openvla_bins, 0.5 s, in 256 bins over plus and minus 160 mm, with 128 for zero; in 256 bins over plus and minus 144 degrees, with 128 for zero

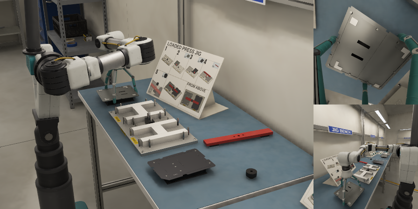R -195 -53 2171, 3 92 40, -94 16 -30, 175, tips 0 -91 200, 87 47 197, -87 47 197. Base. Camera 1693, -3 -92 -40

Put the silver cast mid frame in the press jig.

134 94 99 128 128 128 241 128 128 128 128 128 128 129 129 128 128 128 128
